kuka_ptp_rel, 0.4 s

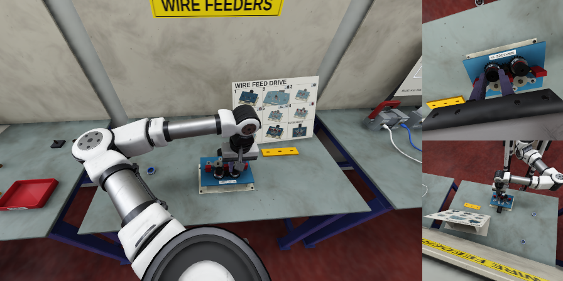R joints -47 92 83 133 84 94 93, 568 -118 108, 0 0 -100, 0 100 0, 27. Torso joints 607. Base. Head -4 47. Camera 250 -5 598, 68 -5 -73, -7 -100 0

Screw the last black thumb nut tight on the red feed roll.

PTP_REL {A1 0.01, A2 -0.01, A3 -0.01, A4 -0.01, A5 -0.02, A6 0.03, A7 0.70}
GRIP(41.6)
